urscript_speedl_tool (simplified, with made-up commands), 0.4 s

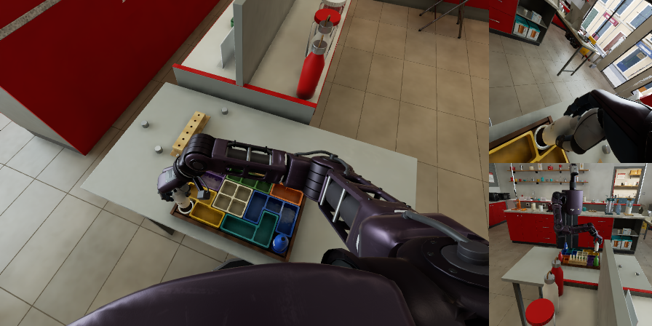R -180 577 218, 2 100 -1, -99 1 -14, 28, tips 13 16 105, 20 57 105, 4 57 106, -8 36 47, -18 35 43. Base. Camera 700, 0 88 48, 100 0 0

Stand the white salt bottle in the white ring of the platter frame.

speedl(in_tool([0.001, 0.005, 0.011, -0.01, -0.01, -0.01]), a=5)
rq_move(211)
set_thumb([0.000, 0.000, 0.000])
set_index([0.000, 0.000, 0.000])
set_middle([0.000, 0.000, 0.000])
set_ring([0.000, 0.000, 0.000])
set_little([0.000, 0.000, 0.000])
set_base([0.000, 0.000, 0.000])
